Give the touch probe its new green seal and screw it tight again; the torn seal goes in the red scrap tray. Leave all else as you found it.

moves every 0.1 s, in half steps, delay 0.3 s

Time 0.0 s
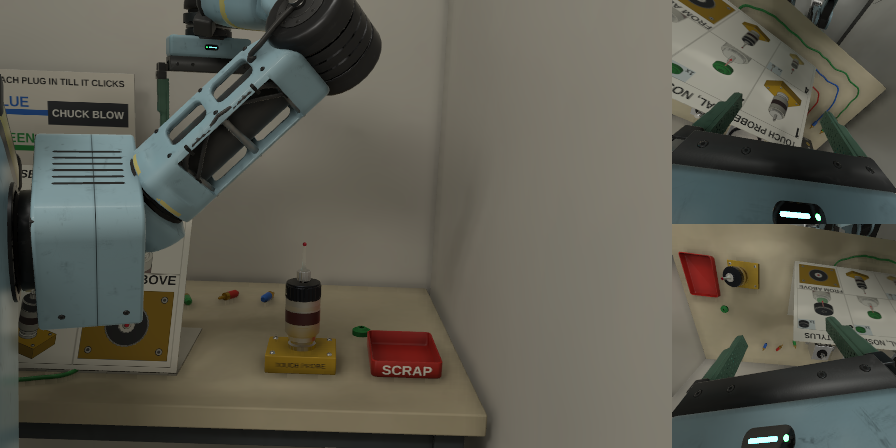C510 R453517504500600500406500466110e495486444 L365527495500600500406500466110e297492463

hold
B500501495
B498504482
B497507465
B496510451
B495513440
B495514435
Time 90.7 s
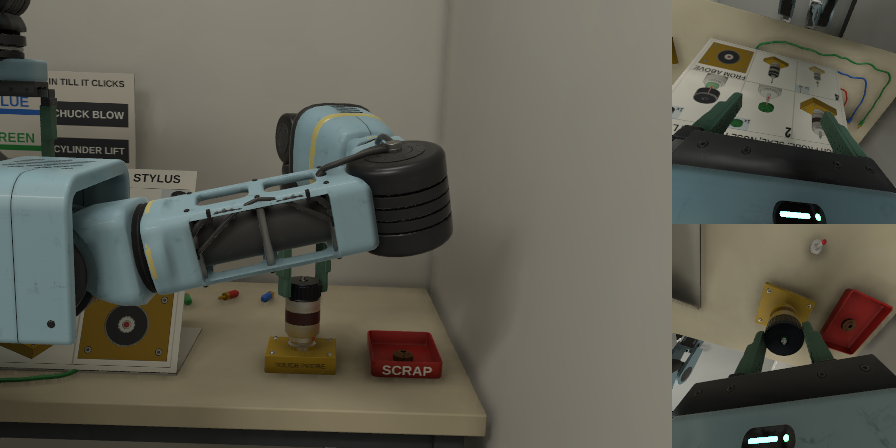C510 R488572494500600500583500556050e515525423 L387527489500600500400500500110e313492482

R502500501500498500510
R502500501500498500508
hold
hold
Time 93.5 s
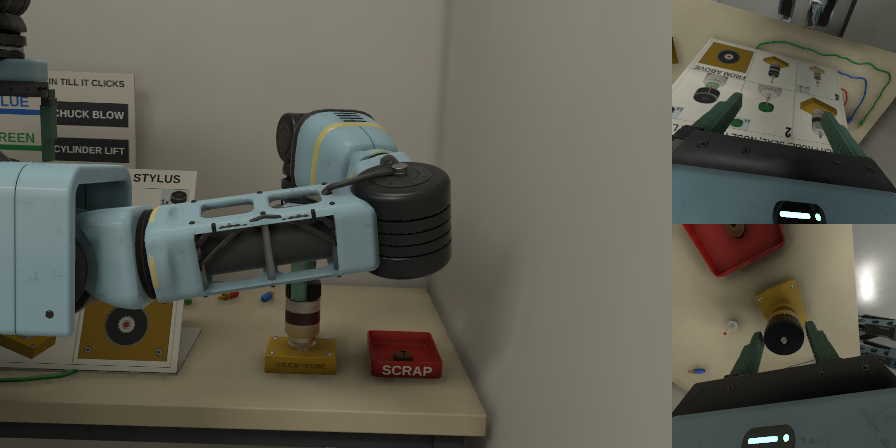C510 R488572494500600500508500400058e516530424 L388527489500600500400500500110e313492482

R500500500500490500460
R500500500500500500490
R500500500500526500490
R500500500500572500490e500508504
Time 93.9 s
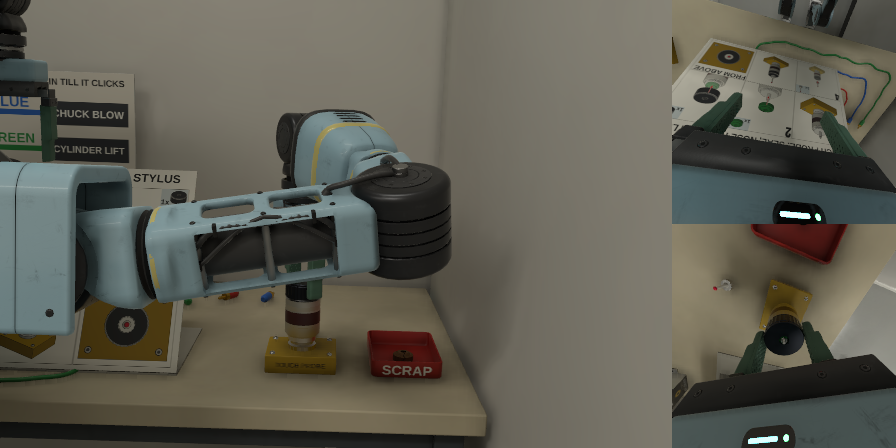C510 R488572494500600500556500417050e516530424 L388527489500600500400500500110e313492482

R500500500500602500500
R500500500500612500500
R500500500501614498500
R500500500501614498500
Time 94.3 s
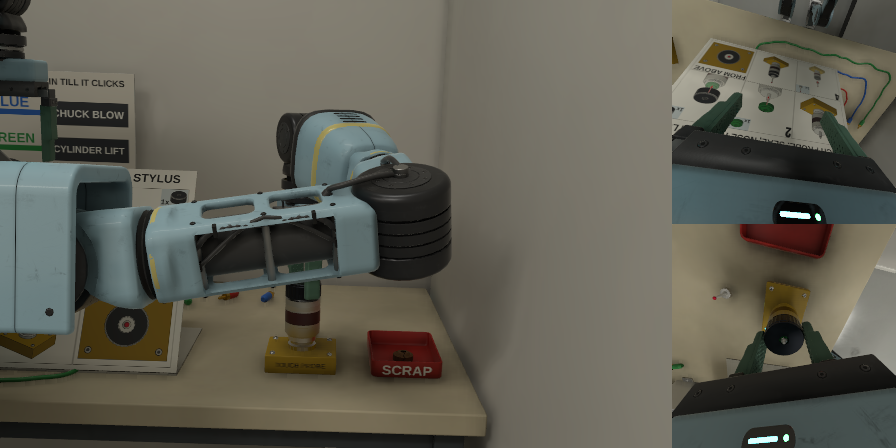C510 R488572494500600500524500403050e516532424 L388527489500600500400500500110e313492482

R500500500501612498500
R500500500500612500500
R500500500501614498500
R499500502501614498500
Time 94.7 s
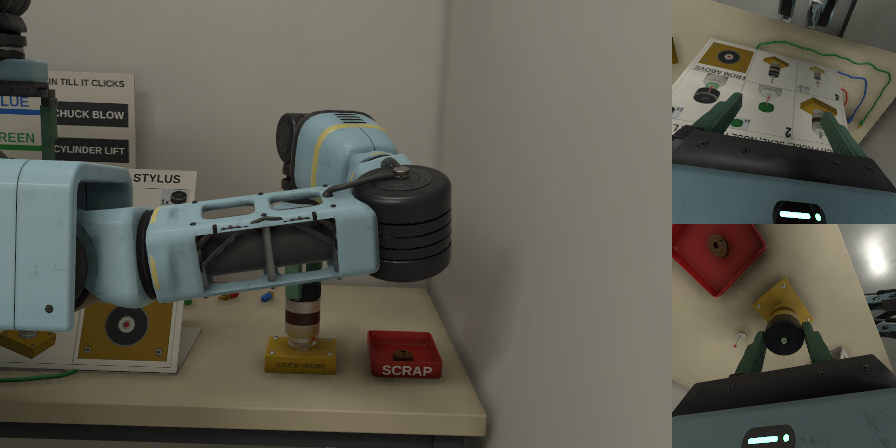C510 R488572494500600500442500419050e516531424 L388527489500600500400500500110e313492482

R499500502501612498500
R502500501501612498500
R502500501501614498500
R502500501501614498500
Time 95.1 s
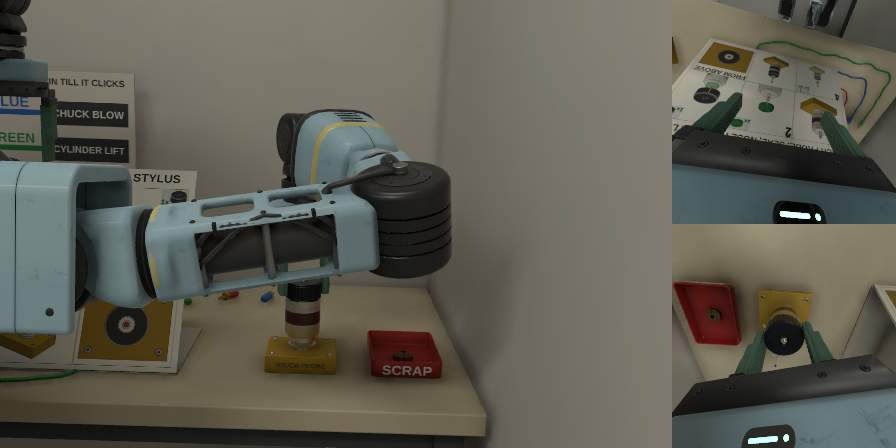C510 R488572494500600500400500501050e516529424 L388527489500600500400500500110e313492482

R502500501501614498500
R502500501501612498500
R502500501499612497500
R502500501499614497500
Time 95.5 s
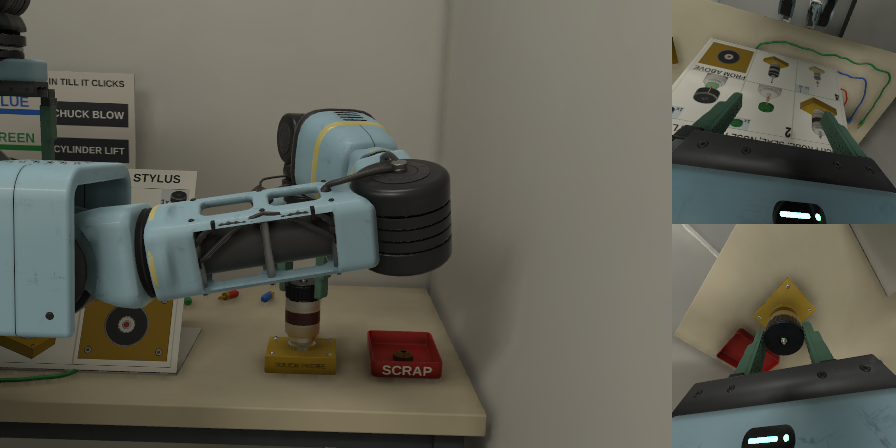C510 R488572494499600500435499576050e516529423 L387527489500600500400500500110e313492482

R502500501499614497500
R502500501499614497500e497490501
R502500501499612497500
R502500501499612497500
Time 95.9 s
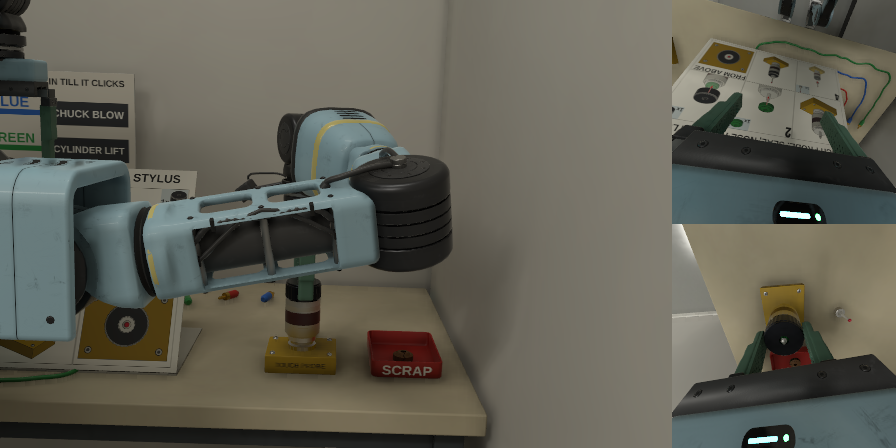C510 R488572494499600500505500600050e516528423 L387527489500600500400500500110e313492482

R502500501498588499500
R502500501500542500500
R502500501500510500500
hold
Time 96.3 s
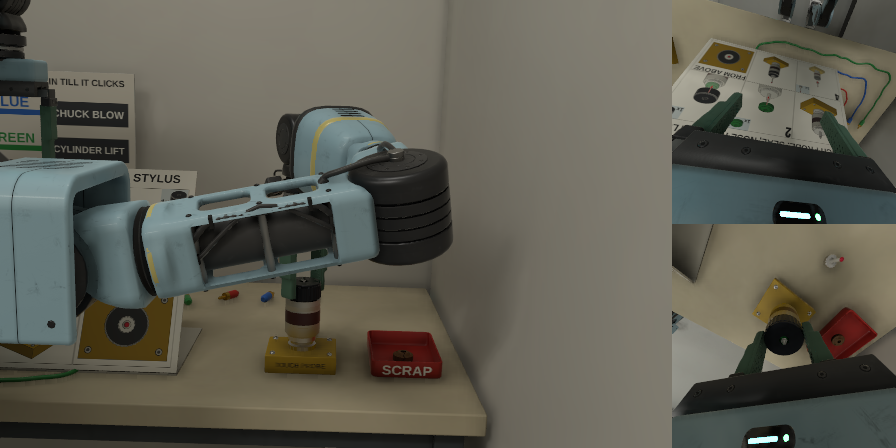C510 R488572494500600500580500560050e515525423 L387527489500600500400500500110e313492482

hold
R502500501500500500510
R502500501500500500509
hold
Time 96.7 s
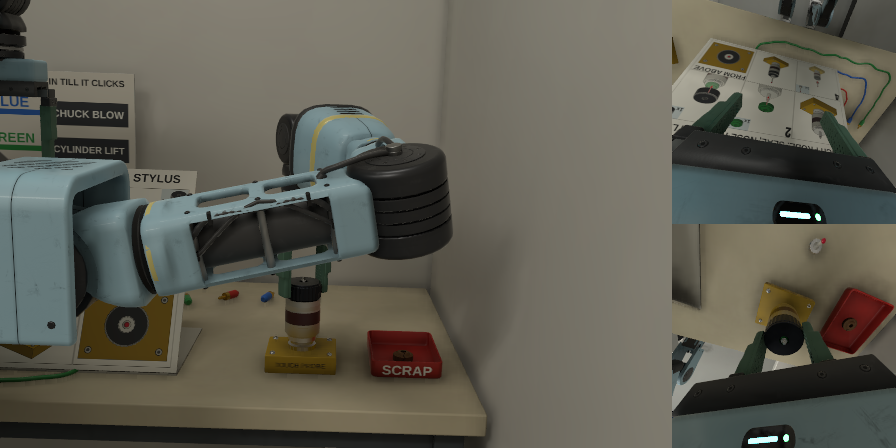C510 R488572494500600500583500556051e515525423 L387527489500600500400500500110e313492482

hold
R498500499500474500500
R498500499500428500500
R500502500500396500500
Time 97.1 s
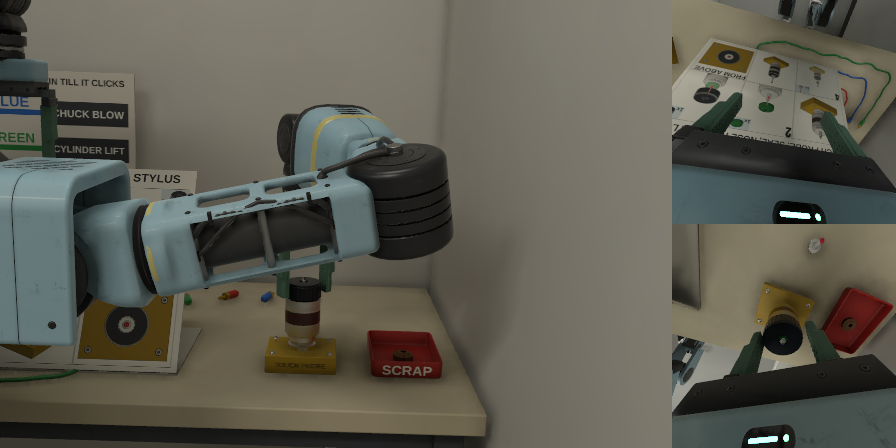C510 R489572494500600500583500556059e515525423 L388527489500600500400500500110e313492482

R500500500498386499500
R500500500498384499500
R500500500500384500500
R500500500499386502500
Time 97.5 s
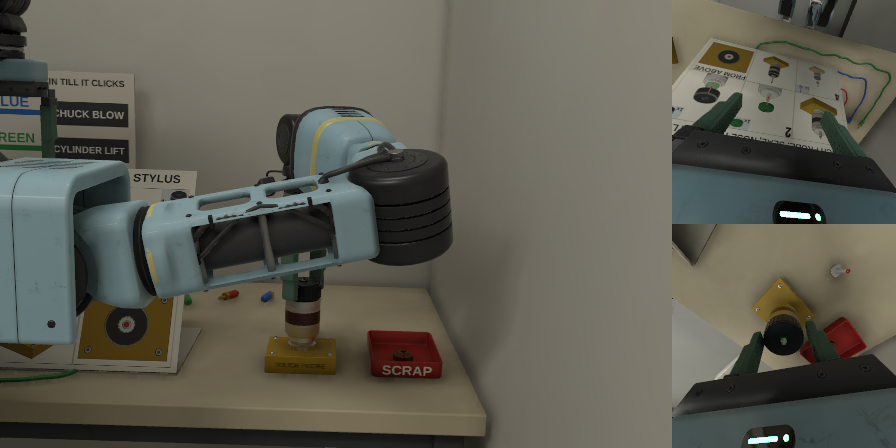C510 R488572494500600500529500596059e516527423 L388527489500600500400500500110e313492482

R500500500499386502500
R500500500500384500500
R500500500500384500500
R500500500498386499500
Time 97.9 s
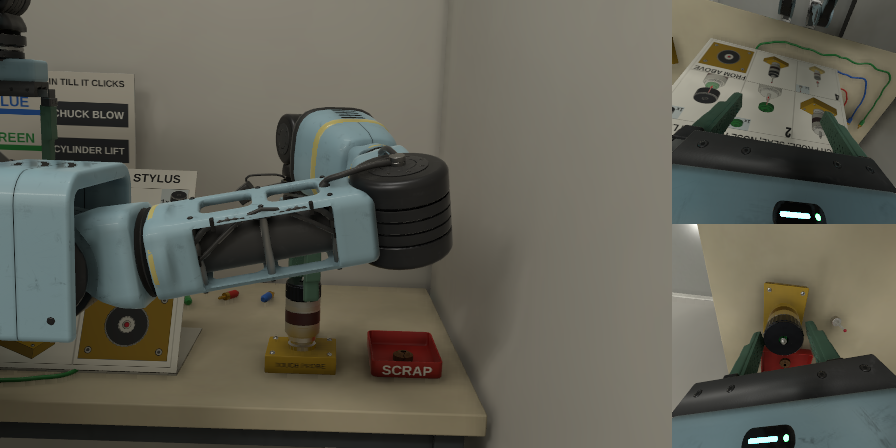C510 R488572494500600500446500584059e516528423 L388527489500600500400500500110e313492482

R500500500498386499500
R500500500500384500500
R501500498499384502500
R501500498500386500500
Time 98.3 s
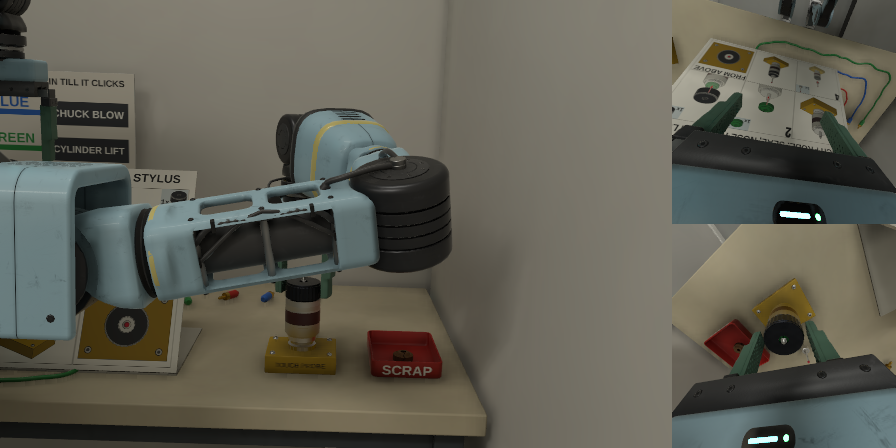C510 R488572494500600500401500513059e516528424 L388527489500600500400500500110e313492482

R500500500500386500500
R499500502500384500500
R500500500498384499500
R500500500498386499500
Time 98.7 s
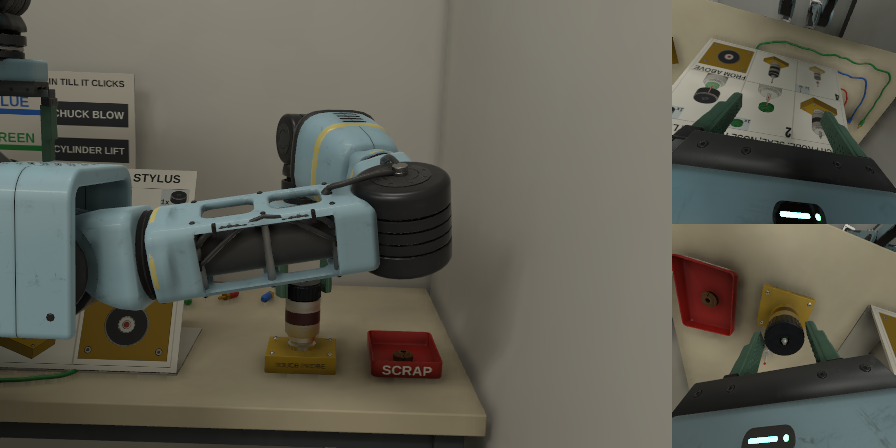C510 R488572494500600500435500424059e516530424 L388527489500600500400500500110e313492482

R500500500499386502500
R500500500499384502500
R500500500500384500500
R500500500500386500500
